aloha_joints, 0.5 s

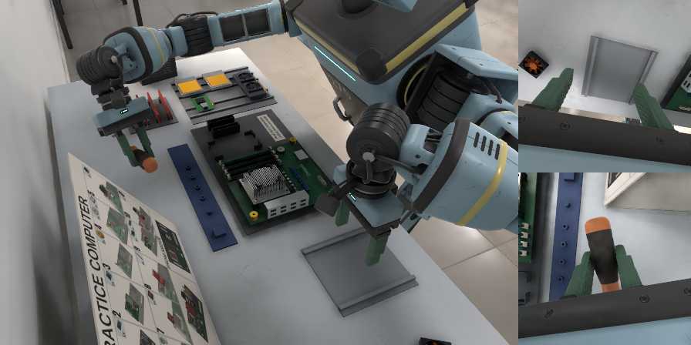R joints 111 18 -68 62 -80 89 -64, 612 -49 125, -14 48 -86, 96 29 1, 29. L joints 139 86 -89 134 105 -102 51, 337 369 174, 0 -1 -100, 1 -100 1, 79. Torso joints 359. Base. Camera 659 735 732, -29 -69 -66, -92 40 -2
[2.425, 1.498, -1.560, 2.345, 1.833, -1.781, 0.885, 0.72, 1.941, 0.311, -1.194, 1.089, -1.388, 1.545, -1.108, 0.26, 0.359, 0.000, 0.000, 0.000]

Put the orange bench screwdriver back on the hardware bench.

[2.352, 1.728, -1.576, 2.349, 1.719, -1.768, 0.646, 0.72, 1.957, 0.191, -1.243, 0.820, -1.434, 1.569, -1.287, 0.01, 0.359, 0.000, 0.000, 0.000]
